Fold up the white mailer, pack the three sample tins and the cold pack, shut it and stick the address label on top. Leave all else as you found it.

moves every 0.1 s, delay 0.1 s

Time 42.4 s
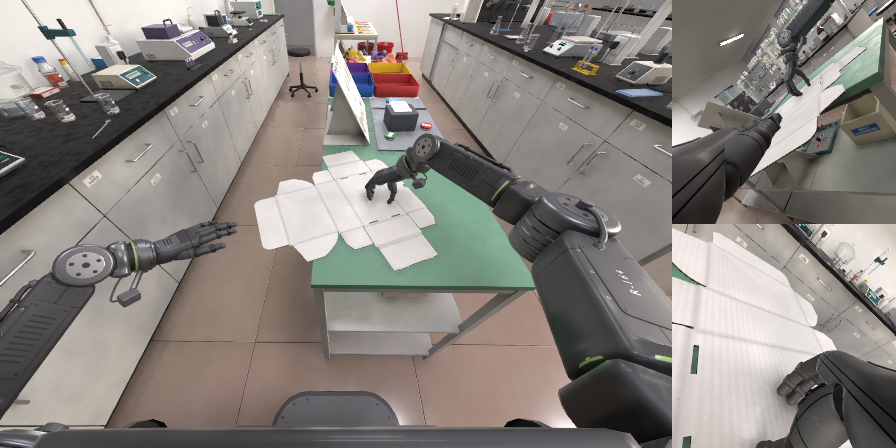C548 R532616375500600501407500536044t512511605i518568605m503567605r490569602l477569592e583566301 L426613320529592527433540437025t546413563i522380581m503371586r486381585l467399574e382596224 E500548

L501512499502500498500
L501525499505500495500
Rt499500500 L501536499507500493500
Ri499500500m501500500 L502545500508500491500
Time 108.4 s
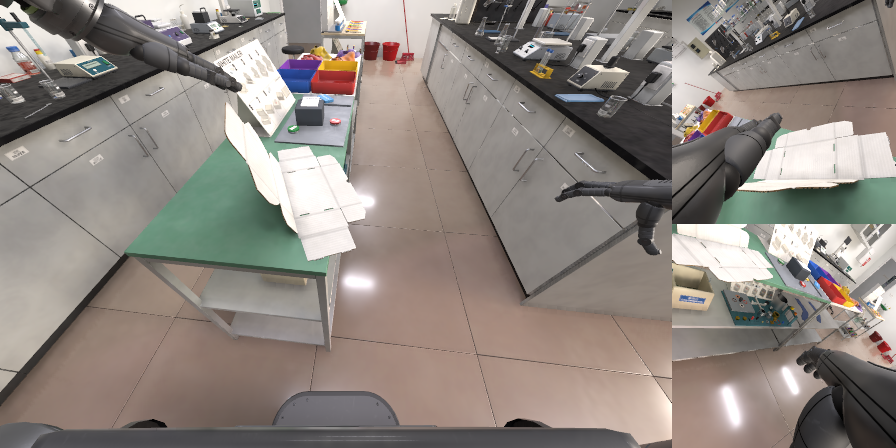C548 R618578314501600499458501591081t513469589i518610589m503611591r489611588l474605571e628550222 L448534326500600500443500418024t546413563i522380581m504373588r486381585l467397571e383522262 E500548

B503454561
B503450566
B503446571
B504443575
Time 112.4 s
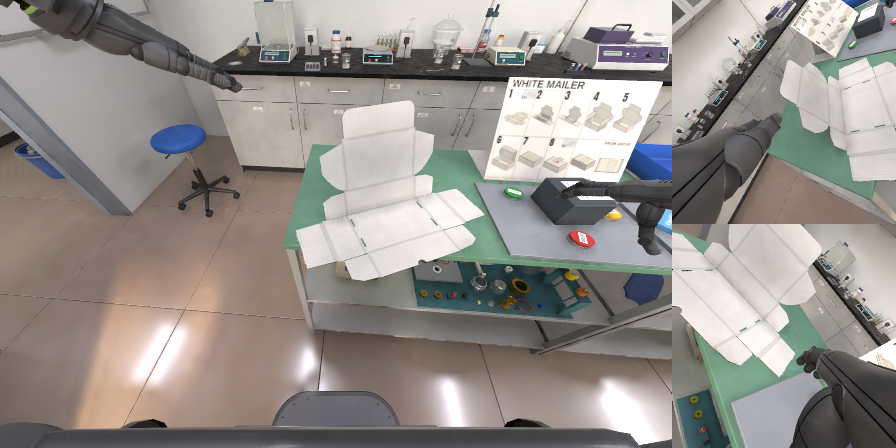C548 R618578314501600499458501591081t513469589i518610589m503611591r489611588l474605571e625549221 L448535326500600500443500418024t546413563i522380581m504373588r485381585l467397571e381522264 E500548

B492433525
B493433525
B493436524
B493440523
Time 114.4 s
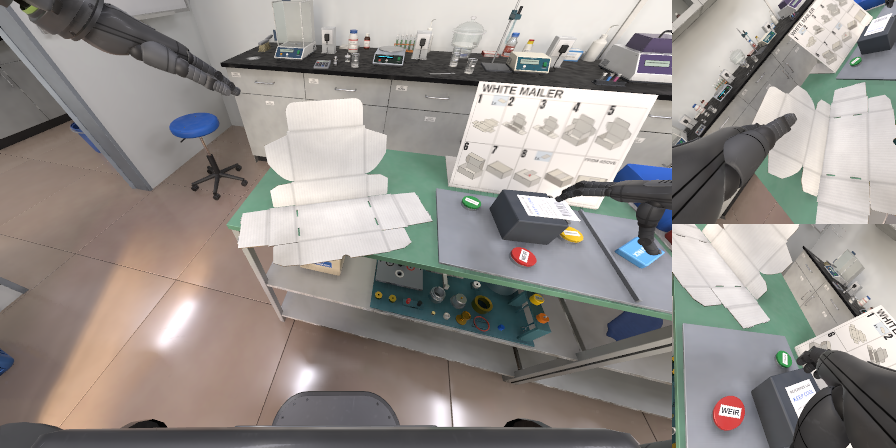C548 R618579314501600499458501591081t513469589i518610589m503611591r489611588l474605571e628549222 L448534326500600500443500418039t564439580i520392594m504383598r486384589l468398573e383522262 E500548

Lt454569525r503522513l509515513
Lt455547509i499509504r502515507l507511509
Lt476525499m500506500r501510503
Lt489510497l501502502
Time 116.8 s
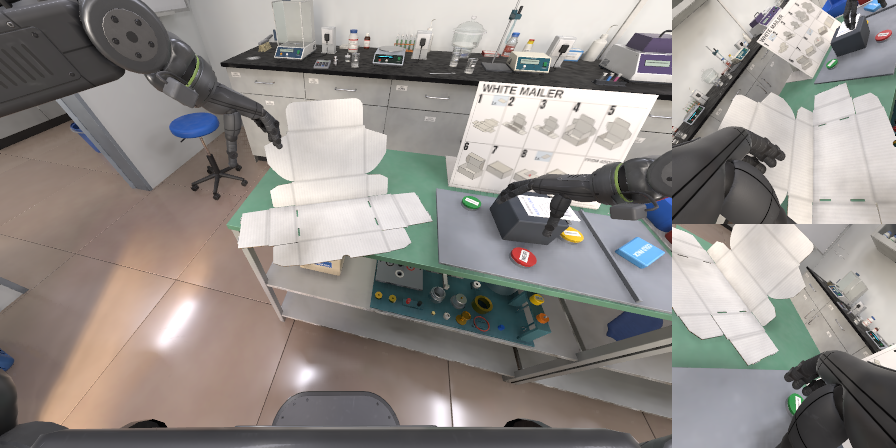C548 R593584327496600506451493587081t513489603i518589604m504590605r489590602l476588586e628552234 L463557340500600499427500432080t513506604i518415605m504413605r489414602l476415587e390524274 E500548

R449508513507497504500 L522547522501511499500t500494502i500504501m500503501
R448508511507498504500 L521549521501511500500t500498500i500502500m500503500r500502500
R448509511507498504500 L519549519501511500500t500494501i500503501m500502500l500501501e518521526
R448510510507498505500 L519549518501511500500t500500499i500501499m500502499r500503500l500499500
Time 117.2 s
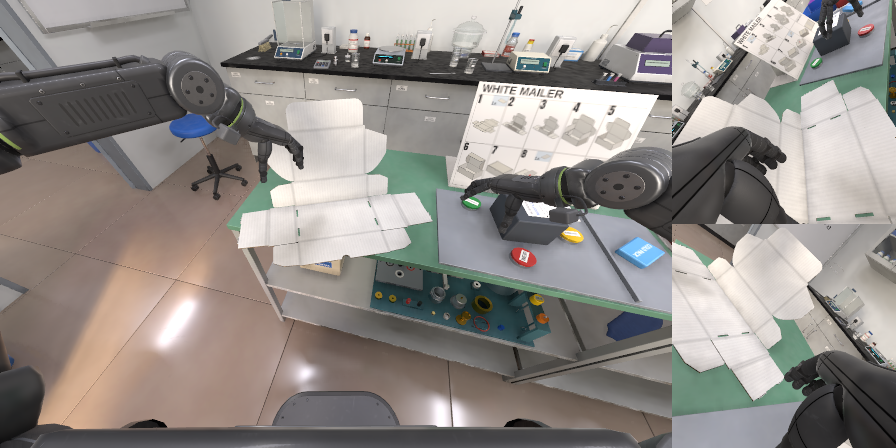C548 R574588333491599513449484585081t513489603i518589604m504590605r489590602l476588586e627554243 L471575348500600500418500443072t513502605i517418606m504417605r490416602l476416588e397531286 E500548

R448510508508498505500 L519549518501511499500t500495501i500503500m500502500l500502501
R448510506508499505500 L519550517500512499500t500484501i500508501m500505500r500503500l501503502
R448510505508499505500 L518550517500512499500t499500500i501500500m500501500
R448510505508499505500 L516550516501511500500t500492500i500504500m500503500r500502500l500503501e524530521
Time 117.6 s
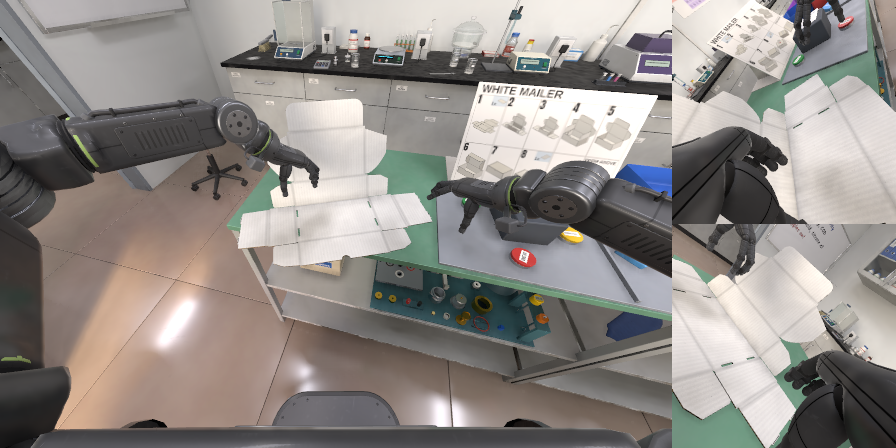C548 R558591336487597520449476583081t513489603i518589604m504590605r489590602l476588586e626557250 L477590353500600499412500453059t513493606i517423606m504420605r490419602l477418589e402538292 E500548

R448510504508499505500e488515532 L513551513501508500500t500508498i500497499m500501500
R448509502509500505500 L509551508501506500500t500496500i500502500m500504500
R447509499509501504500 L505544503t500507499i500498499m499500500
R447510496510501505500 L501535500m500499500
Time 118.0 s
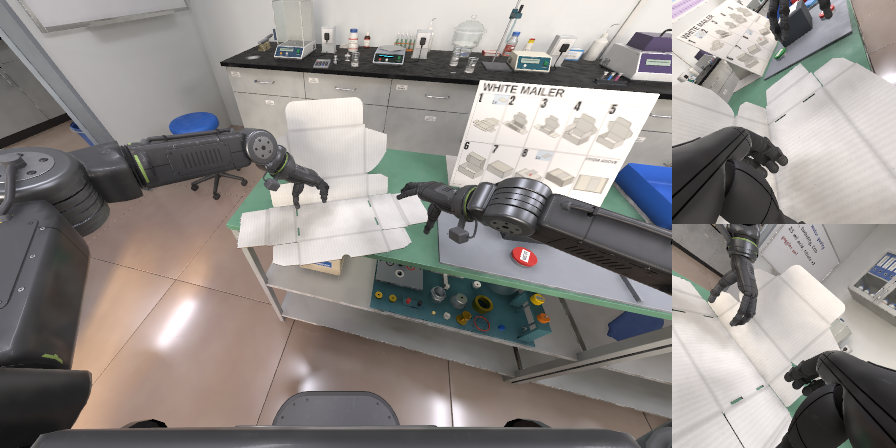C548 R541594337482594529450466580081t513489603i518589604m504590605r489590602l476588586e622561260 L481606358500600499408500462059t513495605i518423606m504423605r490420602l477423591e409547297 E500548

R447511493510502505500 L499521499
R448511490511503506500 Li500499500
R449511487511504507500
R449510484512504507500
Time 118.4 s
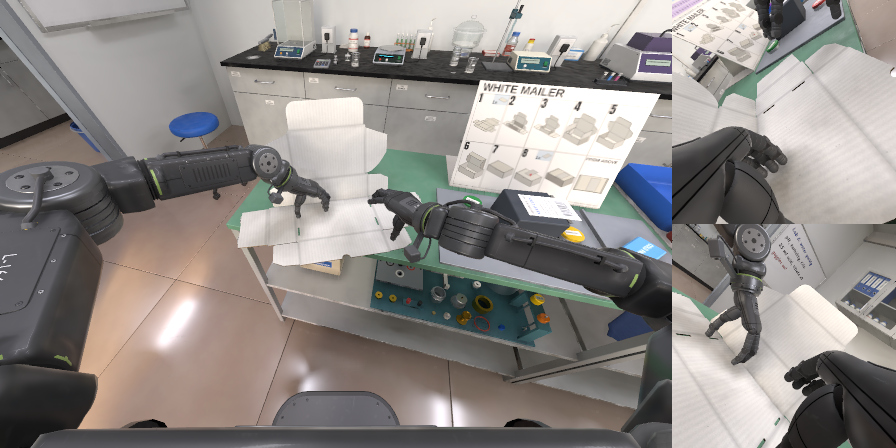C548 R522598335477588541455453576081t513489603i518589604m504590605r489590602l476588586e613574272 L481613358500600500407500462066t513500605i518421605m504421605r490420602l477423591e410552298 E500548

R449510482512504507500
R451510481512505507500e460546516
R459508483510504506500
R469505486508503505500
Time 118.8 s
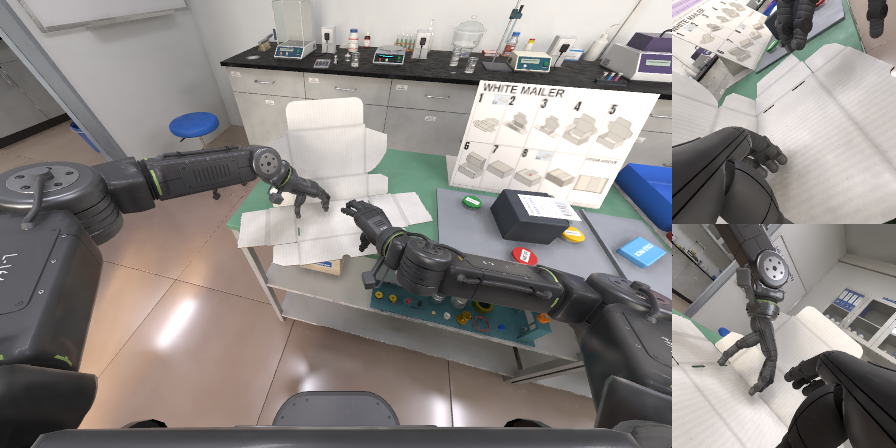C548 R505602330473580554463440571081t513489603i518589604m504590605r489590602l476587586e601589278 L482613358500600500407500462066t513500605i518421605m504421605r490420602l477423591e410552298 E500548

R482503491505502503500
hold
hold
R499500499
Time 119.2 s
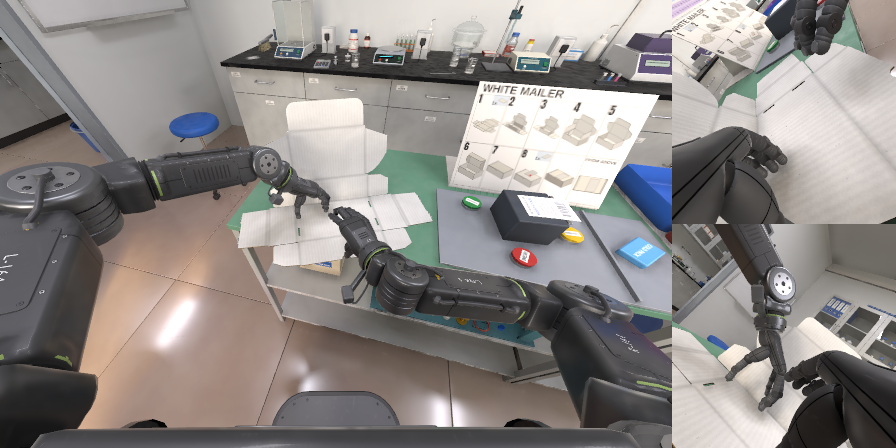C548 R501602328471577557466436569081t513489603i518589604m504590605r489590602l476587586e596594278 L481614358500600500407500462066t513500605i518421605m504421605r490420602l477423591e410553298 E500548

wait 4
R501500500 L501499499
hold
hold
hold
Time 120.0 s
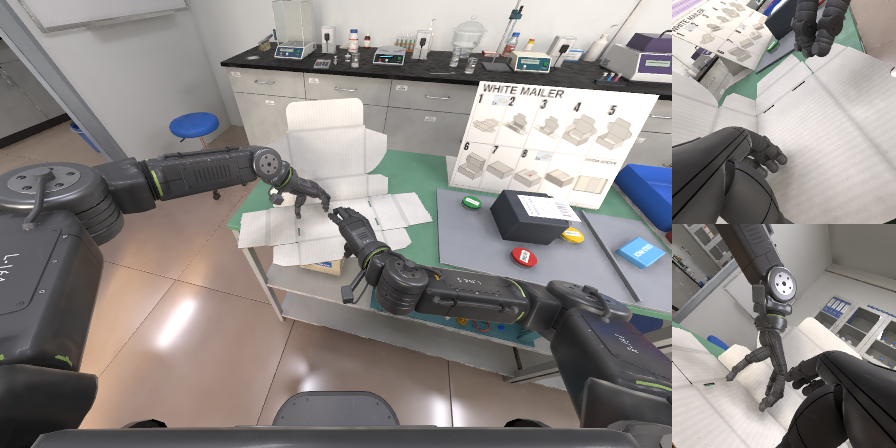C548 R501603328471577557466436569081t513489603i518589604m504590605r489590602l476587586e596594278 L482614358500600500407500462066t513500605i518421605m504421605r490420602l477423591e410552298 E500548

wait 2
L500501499
L500504499
L500507499
L500508499
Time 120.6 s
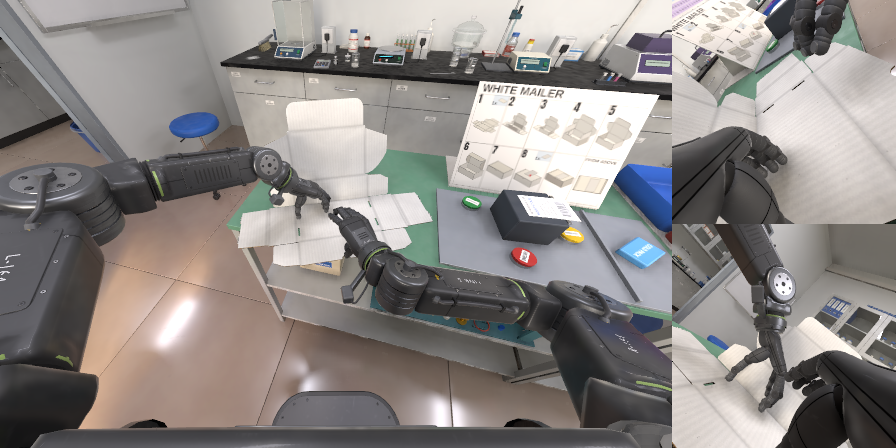C548 R501603328471577557466436569081t513489603i518589604m504590605r489590602l476587586e596594278 L482615358500600500407500462066t513500605i518421605m504421605r490420602l477423591e410553299 E500548

L500509499
L500509499
L500509499
hold
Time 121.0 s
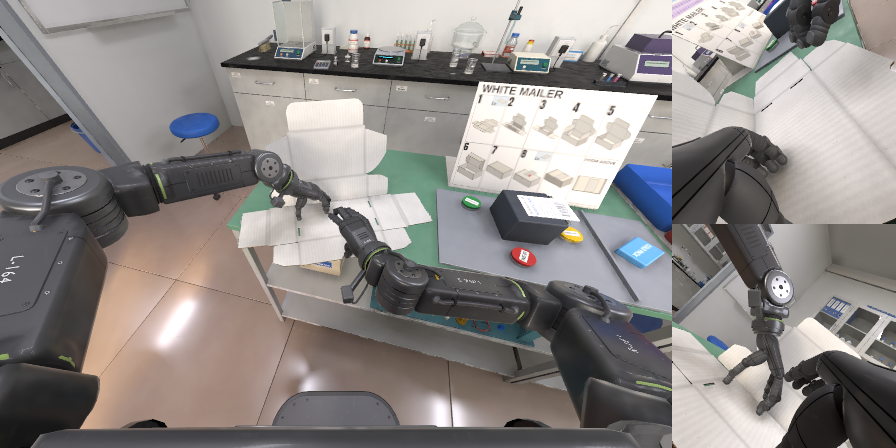C548 R501603329471577557466436569081t513489603i518589604m504590605r489590602l476587586e596594279 L482616359500600501408501462066t512501605i518421605m504422604r490420602l477423591e410554299 E500548

Lt500499500
Lm499499501
Lm499498502
L499508498t500498500
hold
Lt501497500
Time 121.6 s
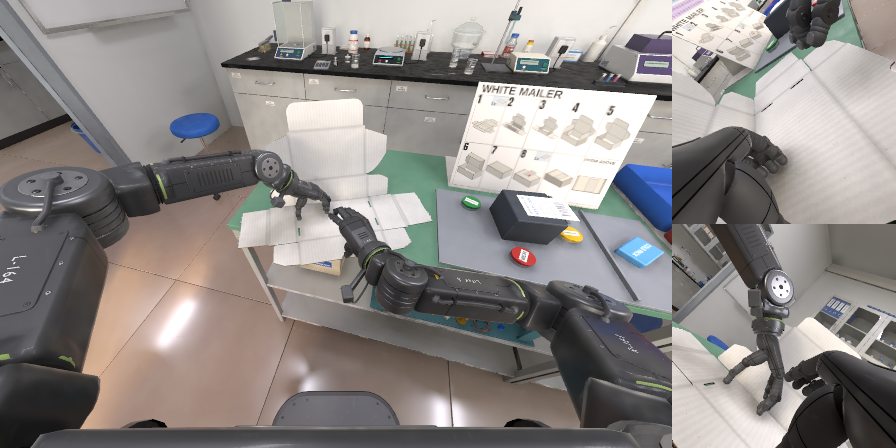C548 R501603329471577557466436569081t513489603i518589604m504590605r489590602l476587586e596594279 L482616359501600501407501462067t512501604i518421605m503422605r490420602l477423591e410554299 E500548

L499508499
Lt501497501m500497502
hold
Lt501497501
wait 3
Lt501497500m499496501l500498499
hold
Lt501496500
Lm499496502
Lt501496501
hold
hold
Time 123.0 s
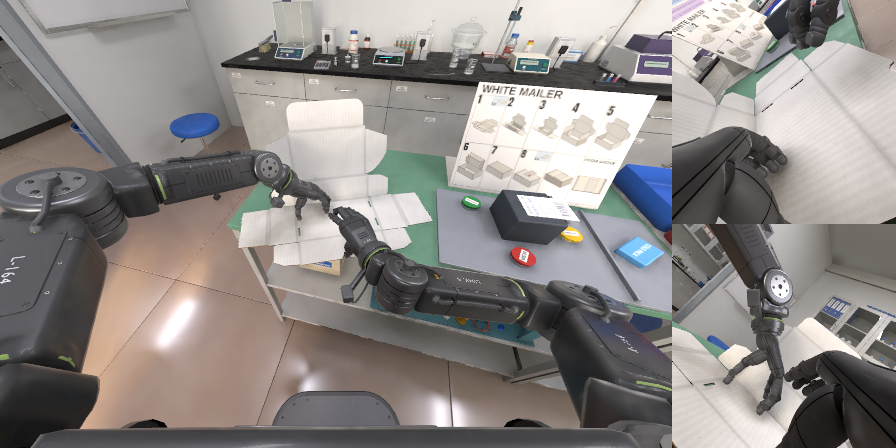C548 R501603329471577557466436569081t513489603i518589604m504590605r489590602l476587586e596594279 L482615359501600501407502462066t512500605i518421605m504422605r490420602l477423591e410555299 E500548

hold
hold
Lm499495501
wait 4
Lt502496500
hold
hold
hold
Lm498495501
hold
hold
hold
Lt502496501
hold
hold
Lm499495500
hold
hold
hold
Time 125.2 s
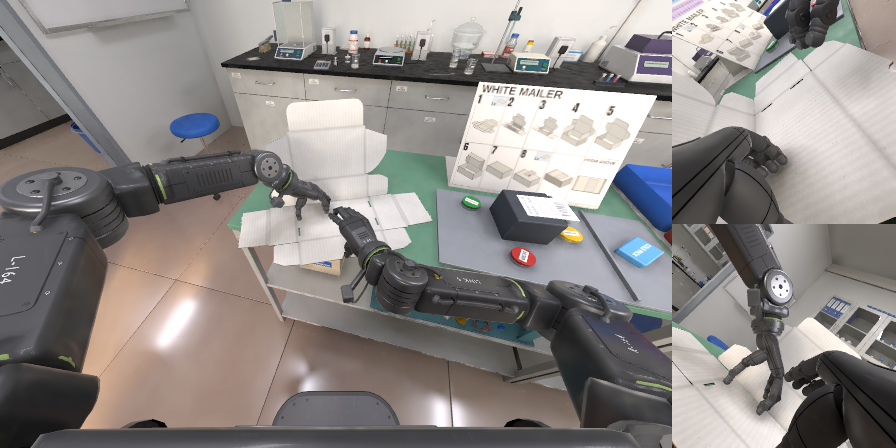C548 R501603329471577557466436569081t513489603i518589604m504590605r489590602l476587586e596594279 L482616359501600501407501462066t512500605i518421605m503421605r490420602l477423591e410554300 E500548

hold
R497501497502501500500
R494503494503502501500 Lm499495501
R490506490505503502500
R487509488507503503500
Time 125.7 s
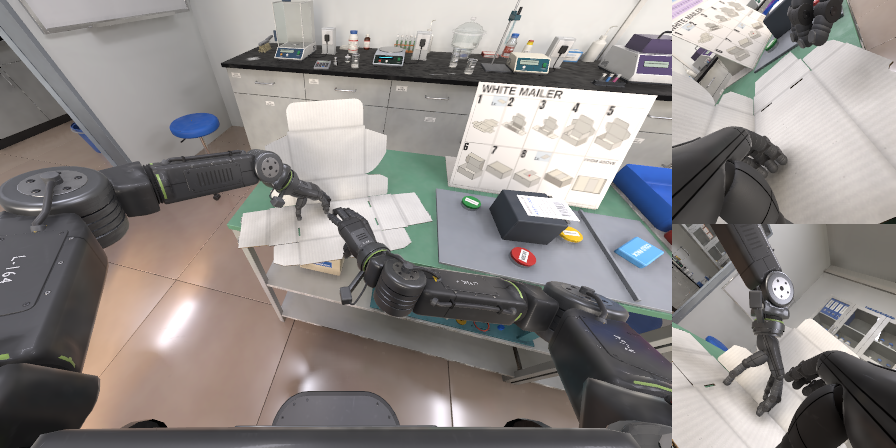C548 R500603328472575559467434568081t513489603i518589604m504590605r489590602l476587586e594597279 L482616359500600501407501462066t512500605i518421605m503421605r490420602l477423591e411554300 E500548

R485512488509504504500 Lm499495502
R484514489511504505500
R485518492511503505500
R487520497511502505500e486519489
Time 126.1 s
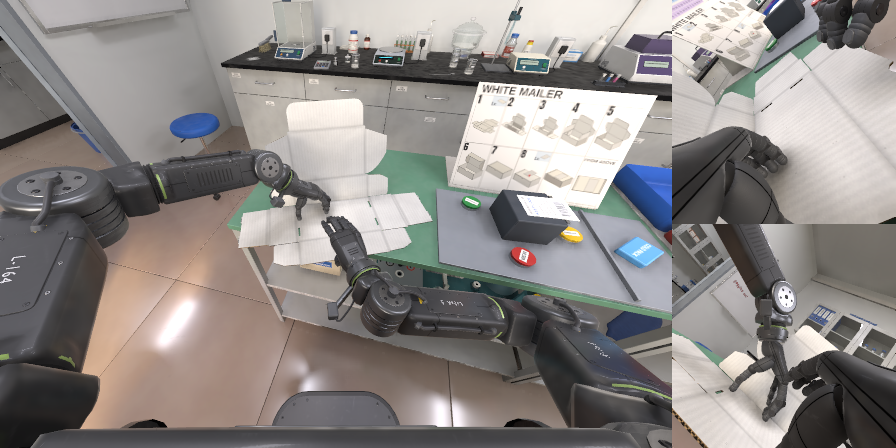C548 R495607324471567568474426562081t513489603i518589604m504590605r489590602l476587586e589606275 L482615359501600501407501462066t512500605i518421605m503421605r490420602l477422591e410554300 E500548

R490520504510501504500
R493516510508500503500
R496510517
R498503520502500501500 Lt502497500
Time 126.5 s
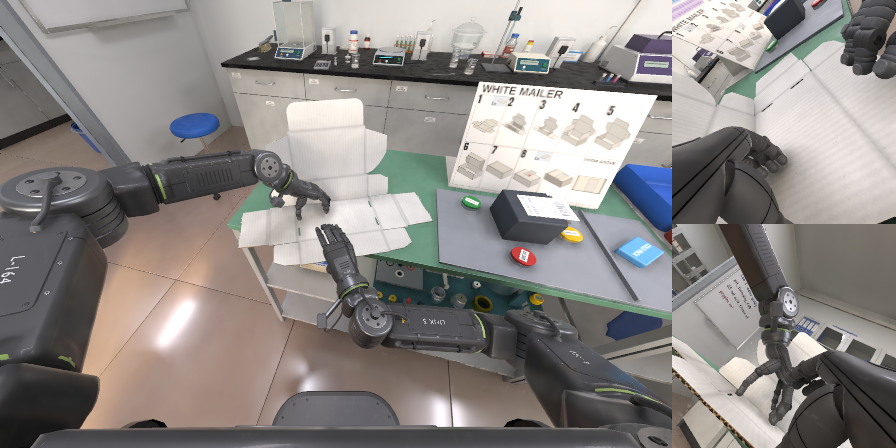C548 R491612326469558575478419554081t513489603i518589604m504590605r489590602l476587586e586609273 L482615359501600501407501462066t512500605i518421605m503421605r490420602l477422591e410554300 E500548

R500493516
R502485509
R503478505e502490510 Lm499495501
R503475506t499505502
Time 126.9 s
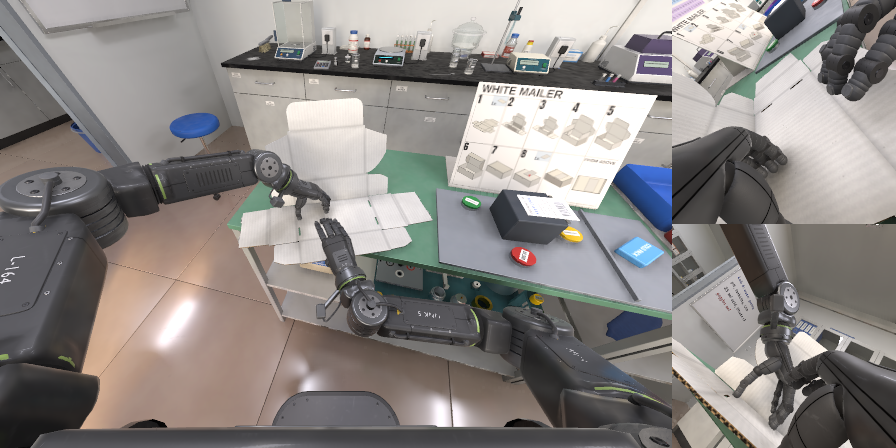C548 R491610330469557576478418553081t514485602i518589604m504590605r489590602l476587586e586607275 L482615359501600501407502462066t512499604i518421605m503421605r490420602l477422591e410554300 E500548

R504475509499501500500
R504476512498501499500t498508503
R505479514496503498500t498509503
R506481517495503498500t498510503 Lt502499501m501497501
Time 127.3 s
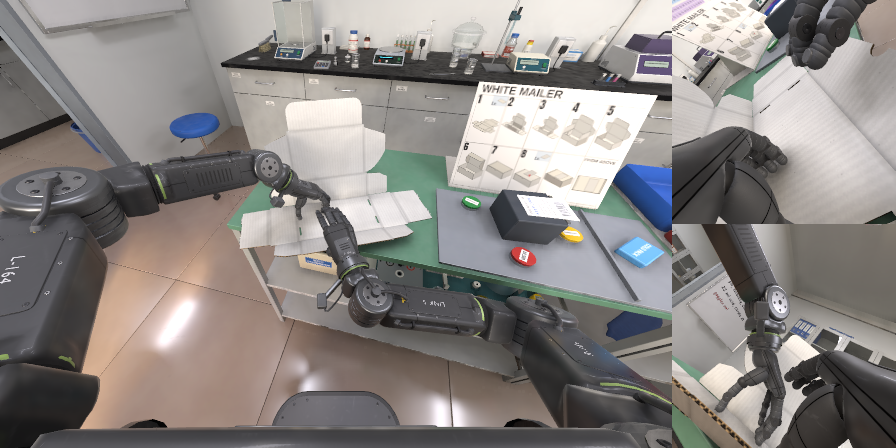C548 R492604333470558575478419554081t514485602i518589604m504590605r489590602l476587586e586605278 L482615359501600501408501462065t513498604i518421605m502420605r490420602l477422591e410554299 E500548

R508485519493504498500t498509503
R509487520493504497500 Lt501501500m502498501
R508490519493503497500t497507502e500485514 Lm503499501
R506493516494502498500t496506501 Lt500503500
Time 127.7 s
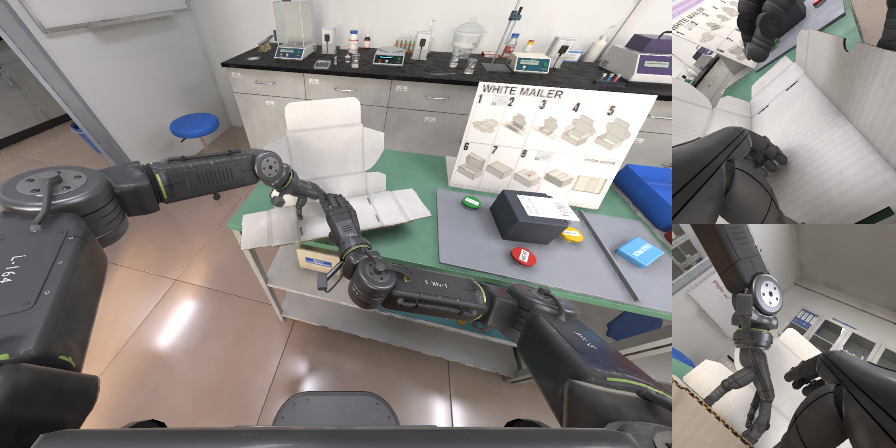C548 R495598339475565572479424561081t515490603i518589604m504590605r489590602l476587586e585600283 L482615359501600501408501462064t514497605i518421605m501419605r490420602l477422591e411554299 E500548

R504496510 Lm503500501
R503498505498501499500t495506501 Lt500503500m503501501
Lt500504500m503501501
Rt494507502 L500508497
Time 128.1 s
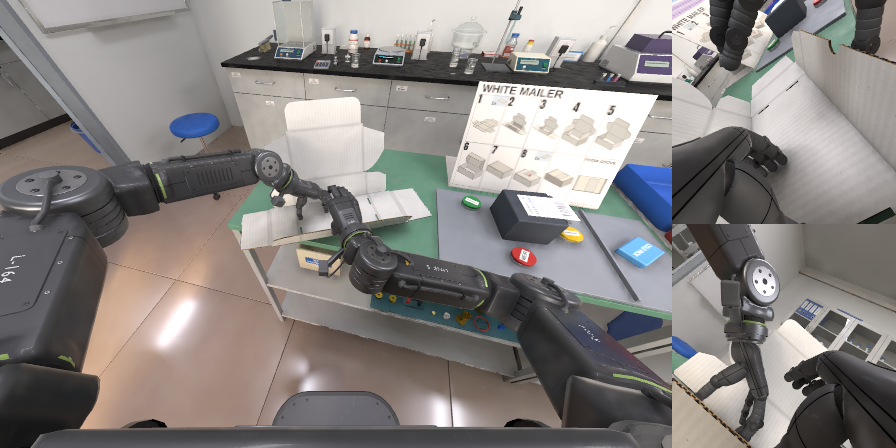C548 R496597342477568569479427565081t515489603i518589604m504590605r489590602l476587586e585598285 L482615359501600501408501462065t514498605i518421605m502419605r490420602l477422590e411554299 E500548

Rt493507501 Lt499504499m503502501
Lt499505499
Lt499498500i500503500m501501500
Rt495507501 Lt500489501i500506501m500504500
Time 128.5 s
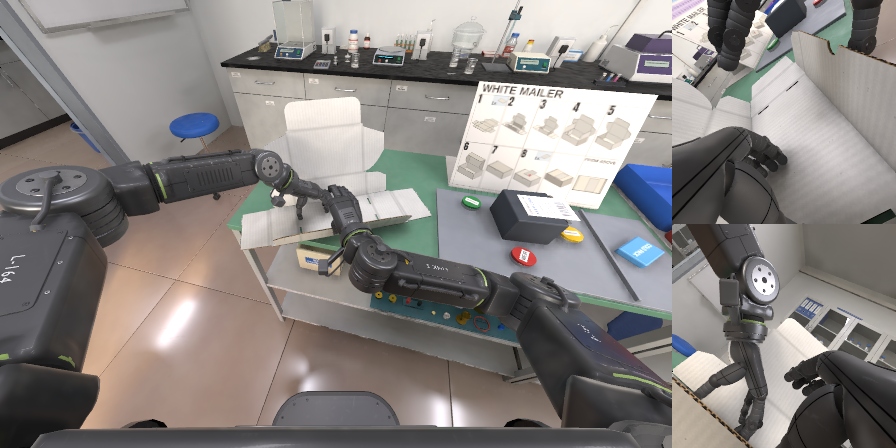C548 R496597342477569569479427565081t513489603i518589604m504590605r489590602l476587586e585598285 L482615359501600501408501462065t513499605i518422605m504420605r490420602l477421590e411554299 E500548

hold
Rt495508502 Lt500493500i500502500m500504500
Rt497508502 Lt500496500i500501500m500502500
Rt498509502 Lt500498500i501500500
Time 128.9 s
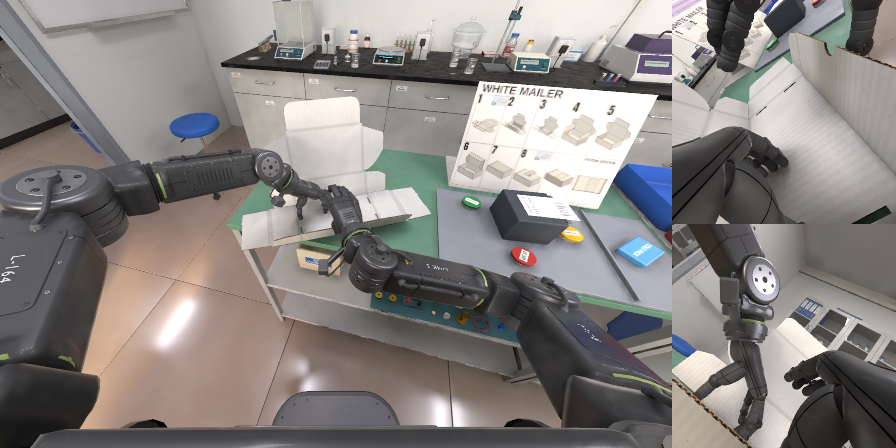C548 R496597342477568569479427565081t511489603i518589604m504590605r489590602l476587586e585598285 L482615359500600500408500462062t513496605i517424606m503420605r490420602l477421590e411554299 E500548

Lt500499500
Li500499500
Rt499507501 Lt500501500
Rt499506501 Li500498500
Rt499505501
Rt499504500 Lt500501500
Rt499504500
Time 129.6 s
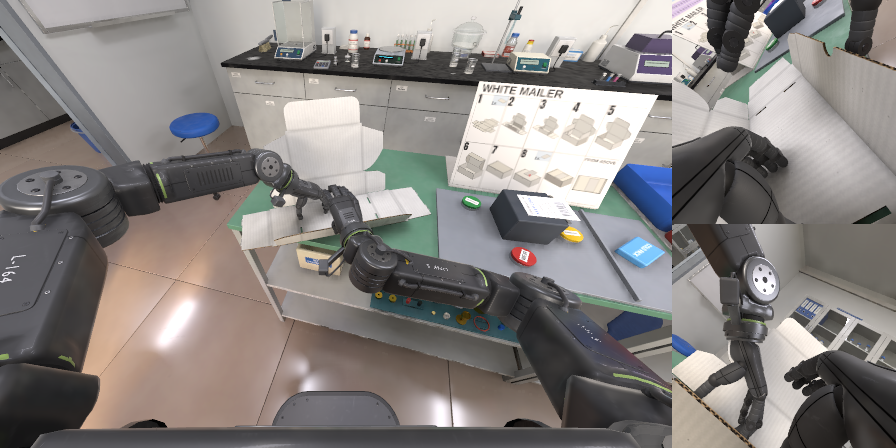C548 R496597342477568569479427565081t512491603i518589604m504590605r489590602l476587586e585598285 L482615359500600500408501462062t512497605i517424606m503421605r490420602l477421590e411554299 E500548

Lt500502500
hold
Rt500503500
Rt500504501
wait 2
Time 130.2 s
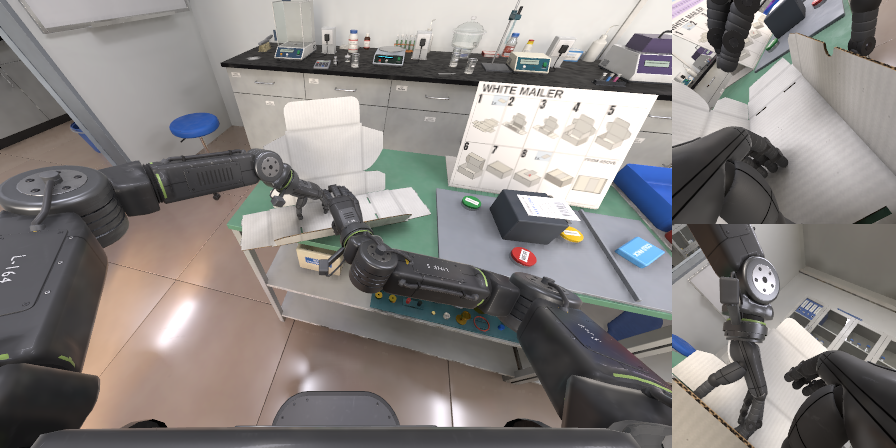C548 R496597342477568569479427565081t512489602i518589604m504590605r489590602l476587586e585598285 L482615359500600500408501462062t512497605i517425606m503421605r490420602l477421590e411554299 E500548

hold
Rt500505501
hold
L499509498
L499510498
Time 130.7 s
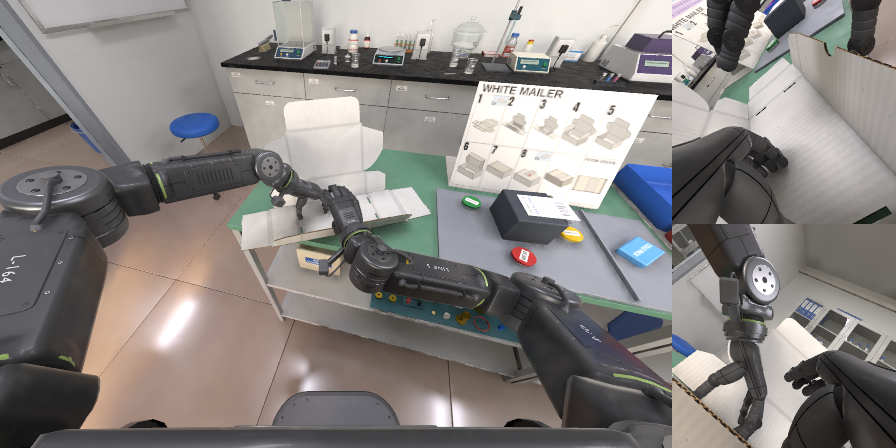C548 R496597342477568569479427565081t512490602i518589604m504590605r489590602l476587586e585598285 L482615359500600501408501462062t512497605i517425606m503421605r490420602l477421590e410554299 E500548

Rt500504501 L499511498
L499512499
hold
Rt501504501
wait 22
Rt501504501
hold
hold
hold
hold
hold
hold
hold
hold
R501500503
R503500507
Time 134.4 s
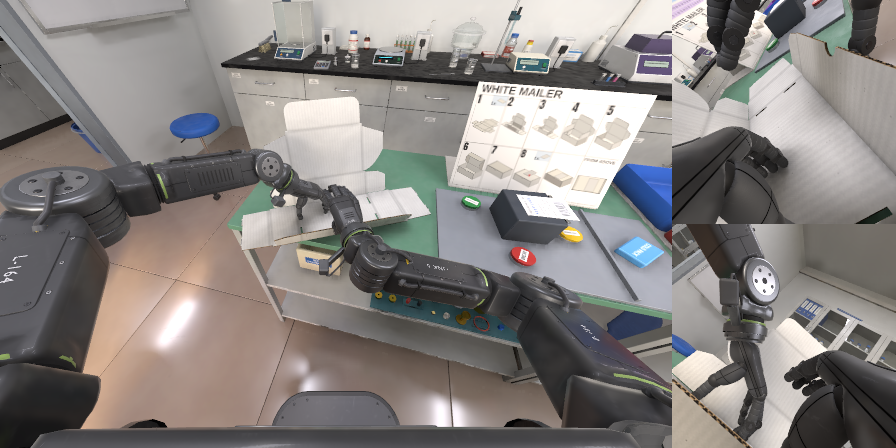C548 R496597342477568569479427565081t513490603i518589604m504590605r489590602l476587586e585598285 L482615359501600500408501462062t512498605i517425606m503421605r490420602l477421590e411554300 E500548

R504500512498500499500
R505500516497501499500
R504500519495502498500
R502501521493503498500t496504500
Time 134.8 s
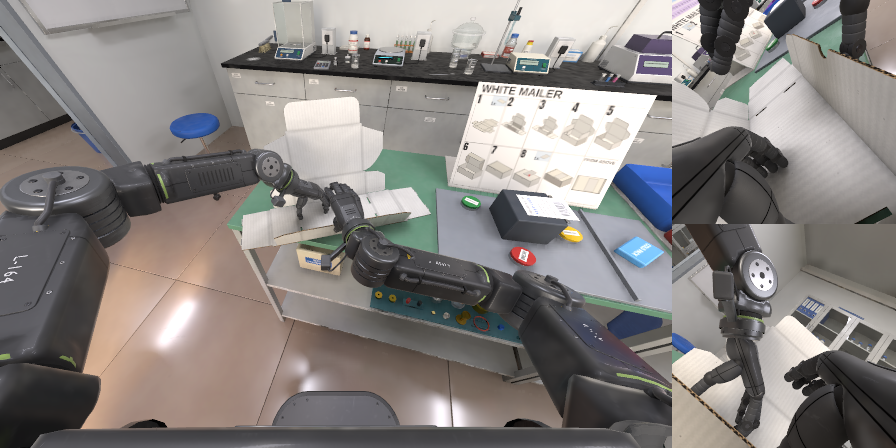C548 R497597345478570568478428566081t517489603i518589604m504590605r489590602l476587586e586597286 L482615359501600501408501462062t512498605i517425606m503421605r490420602l477421590e411555300 E500548

R502502522492503497500t494504500e493488512
R502503522492503497500t493504500
R502504521493503497500t492504501
R502505520494504498500t492504501
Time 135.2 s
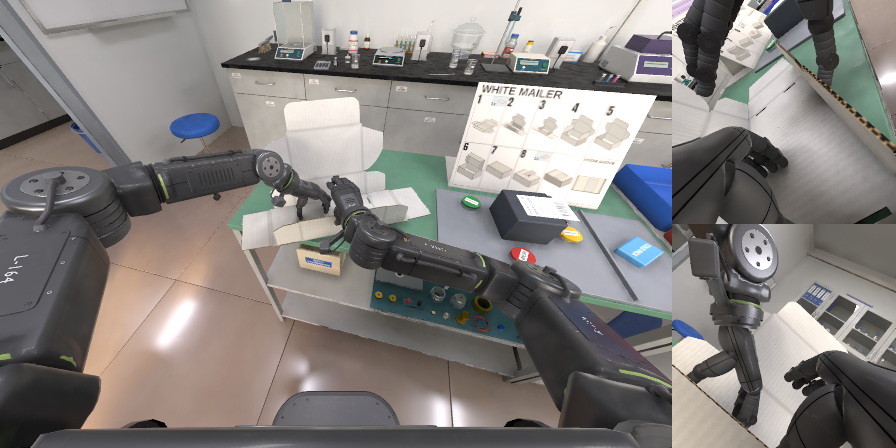C548 R498597352482577562479436574081t517490602i518589604m504590605r489590602l476587586e583593290 L482616359501600501408501462062t512498605i517425606m503421605r490420602l477421590e411555300 E500548

R502507520494504498500t492504501
R502509519494504498500t493506501
R502509517495504498500t493506501
R501508514496503499500t493505500
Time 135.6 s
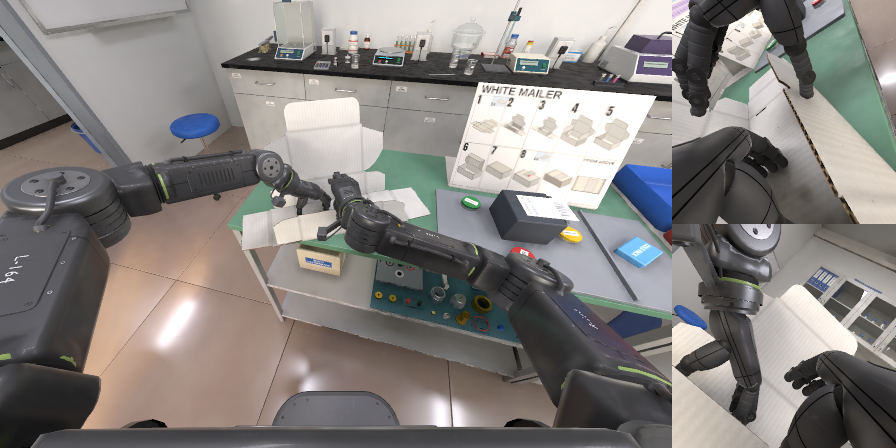C548 R498600358486581557481442579081t514490603i518589604m504590605r489590602l476587586e580592292 L482616359501600501408501462062t512498605i517425606m503421605r490420602l477421590e411555300 E500548

hold
Rt495504500
R501502503
hold
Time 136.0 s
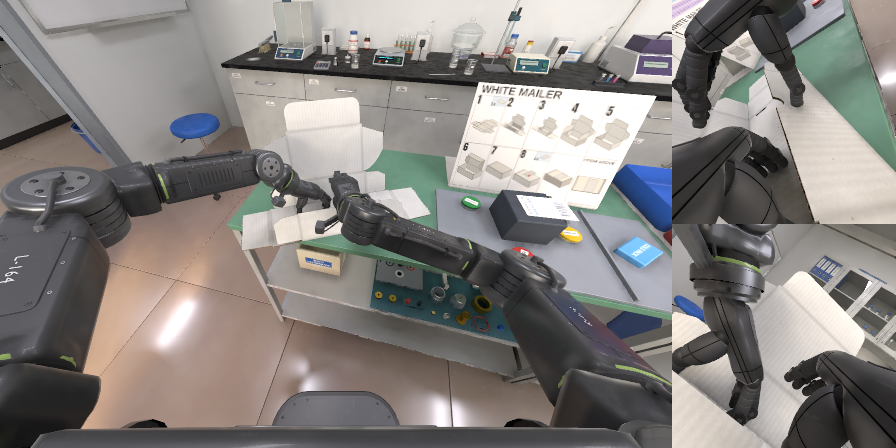C548 R498601360488583554483444581081t511491602i518589604m504590605r489590602l476587586e579592293 L482616359501600501408501462062t512498605i517425606m503421605r490420602l477421590e411555300 E500548

Rt497503500
Rt498503500
hold
R501503502t499503501
R500504503
R500505504t499503501
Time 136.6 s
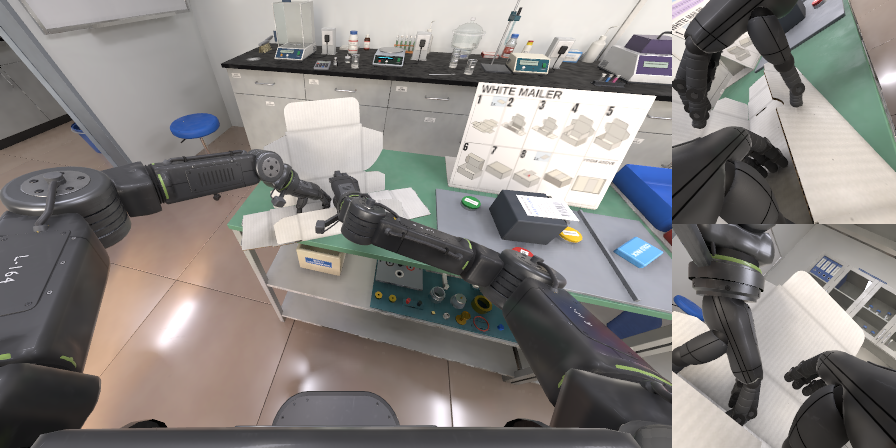C548 R498601360488583555483444581081t511490602i518589604m504590605r489590602l476587586e579592293 L482616359501600501408501462062t512498605i517425606m503421605r490420602l477421590e411555300 E500548

R499505504
R499505503t500503500
R499505503
R499506504
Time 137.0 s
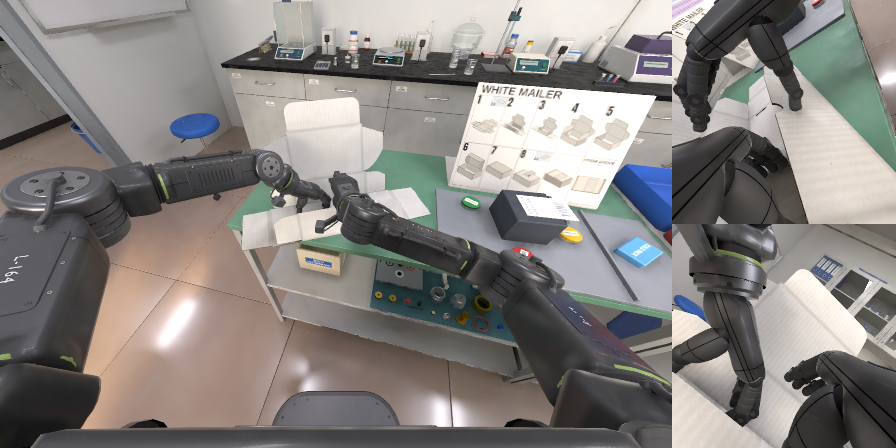C548 R498602361488583554483444581081t511491602i518589604m504590605r489590602l476587586e578592293 L482616359501600501408501462062t512498605i517425606m503421605r490420602l477421590e411555300 E500548

R500500500500500500500t501503501
hold
Rt502503501
Rt502503501
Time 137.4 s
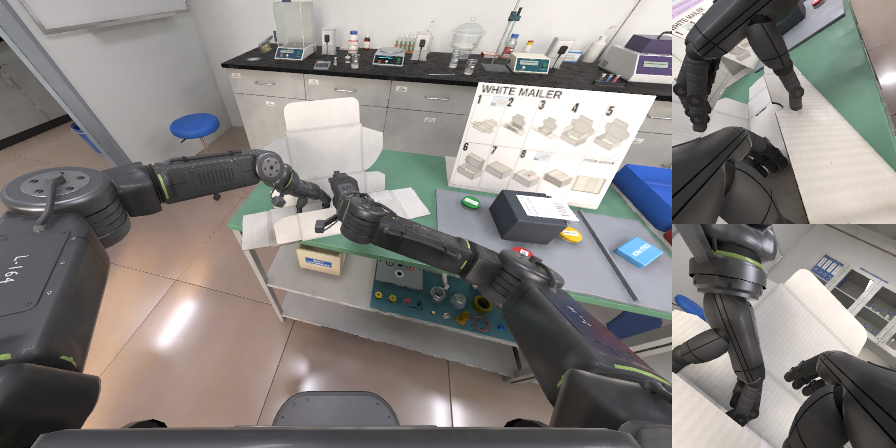C548 R498601361488583554483444581081t512491602i518589604m504590605r489590602l476587586e578592293 L482616359501600501408501462062t512498605i517425606m503421605r490420602l477421590e411555300 E500548

R500502501
hold
hold
Rt502502500
hold
hold
Rt503502501
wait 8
